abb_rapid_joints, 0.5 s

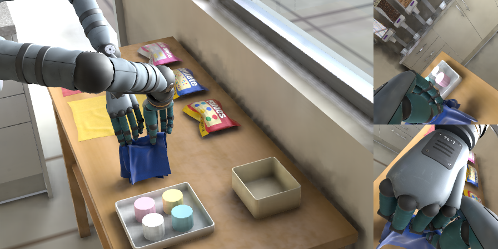R joints 89 42 -118 86 -58 41 125, 442 -125 109, -8 -9 -99, 18 98 -10, 0, tips 16 34 123, 21 47 125, 5 44 124, -13 47 122, -27 49 109. L joints 94 9 -131 92 3 10 74, 368 -122 122, 8 -23 -97, 18 96 -21, 0, tips 15 -42 125, 21 -55 125, 4 -50 127, -13 -47 122, -28 -49 109. Torso joints 809. Camera 110 -1394 940, 27 81 -52, 93 -35 -6
T_ROB_R: MoveAbsJ [88.8,41.9,-117.7,86.0,-57.7,40.9,125.3], vmax, fine, tool0;
T_ROB_R: g_MoveTo 0.0;
T_ROB_R: Set_thumb [16.5,33.8,123.3];
T_ROB_R: Set_index [20.7,47.1,124.6];
T_ROB_R: Set_middle [5.4,44.1,124.0];
T_ROB_R: Set_ring [-12.8,46.8,122.0];
T_ROB_R: Set_little [-27.3,49.0,109.0];
T_ROB_L: MoveAbsJ [94.4,8.7,-131.3,92.1,2.5,9.8,74.0], vmax, fine, tool0;
T_ROB_L: g_MoveTo 0.0;
T_ROB_L: Set_thumb [14.6,-41.9,124.8];
T_ROB_L: Set_index [21.3,-54.6,125.0];
T_ROB_L: Set_middle [4.2,-50.2,126.9];
T_ROB_L: Set_ring [-12.6,-46.9,121.8];
T_ROB_L: Set_little [-28.0,-49.1,108.8];
Set_torso [809.3];

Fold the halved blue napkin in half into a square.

T_ROB_R: MoveAbsJ [89.3,23.1,-124.0,77.2,-63.9,39.9,141.2], vmax, fine, tool0;
T_ROB_R: Set_thumb [18.6,60.0,112.0];
T_ROB_R: Set_index [18.2,30.4,116.0];
T_ROB_R: Set_middle [5.0,38.6,120.8];
T_ROB_R: Set_ring [-12.8,47.1,122.0];
T_ROB_R: Set_little [-27.1,49.9,108.9];
T_ROB_L: MoveAbsJ [73.6,27.8,-116.4,85.5,-6.0,25.5,59.4], vmax, fine, tool0;
T_ROB_L: Set_thumb [16.7,-58.8,118.3];
T_ROB_L: Set_index [20.3,-47.6,122.1];
T_ROB_L: Set_middle [4.7,-43.0,123.2];
T_ROB_L: Set_ring [-12.6,-47.4,121.8];
T_ROB_L: Set_little [-27.9,-49.0,108.7];
